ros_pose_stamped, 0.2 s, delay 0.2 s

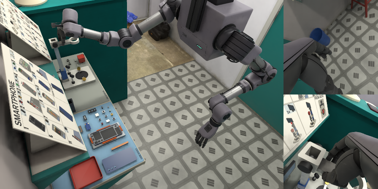R 653 -482 1168, 23 -1 -97, 0 -100 1, 24, tips 15 24 124, 22 63 125, 5 63 125, -12 43 56, -28 40 51. L 82 305 826, -33 10 -94, -94 8 34, 96, tips 15 12 123, 26 -105 124, 5 -106 125, -16 -106 122, -40 -102 103. Base. Camera 768 652 1857, -36 -58 -73, -88 48 5
right_pose: {position: {x: 0.6527, y: -0.4821, z: 1.1681}, orientation: {x: 0.993, y: 0.001, z: 0.115, w: 0.004}}
right_gripper: {position: 0.0241}
right_thumb: {thumb_x: 0.0146, thumb_y: 0.0240, thumb_z: 0.1241}
right_index: {index_x: 0.0219, index_y: 0.0632, index_z: 0.1249}
right_middle: {middle_x: 0.0050, middle_y: 0.0630, middle_z: 0.1255}
right_ring: {ring_x: -0.0118, ring_y: 0.0428, ring_z: 0.0557}
right_little: {little_x: -0.0277, little_y: 0.0401, little_z: 0.0507}
left_pose: {position: {x: 0.0821, y: 0.3049, z: 0.8256}, orientation: {x: 0.663, y: -0.728, z: -0.152, w: 0.090}}
left_gripper: {position: 0.0960}
left_thumb: {thumb_x: 0.0150, thumb_y: 0.0120, thumb_z: 0.1231}
left_index: {index_x: 0.0259, index_y: -0.1054, index_z: 0.1244}
left_middle: {middle_x: 0.0050, middle_y: -0.1062, middle_z: 0.1253}
left_ring: {ring_x: -0.0161, ring_y: -0.1064, ring_z: 0.1217}
left_little: {little_x: -0.0397, little_y: -0.1020, little_z: 0.1032}
base: {forward: 0.0000, left: 0.0000, turn_left: 0.000}

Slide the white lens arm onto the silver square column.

right_pose: {position: {x: 0.6528, y: -0.4821, z: 1.1582}, orientation: {x: 0.993, y: 0.001, z: 0.118, w: 0.002}}
right_gripper: {position: 0.0091}
right_thumb: {thumb_x: 0.0180, thumb_y: 0.0541, thumb_z: 0.1140}
right_index: {index_x: 0.0210, index_y: 0.0503, index_z: 0.1205}
right_middle: {middle_x: 0.0050, middle_y: 0.0479, middle_z: 0.1188}
right_ring: {ring_x: -0.0116, ring_y: 0.0423, ring_z: 0.0558}
right_little: {little_x: -0.0274, little_y: 0.0395, little_z: 0.0511}
left_pose: {position: {x: 0.0822, y: 0.3050, z: 0.8256}, orientation: {x: 0.663, y: -0.728, z: -0.152, w: 0.090}}
base: {forward: 0.0001, left: -0.0002, turn_left: 0.000}
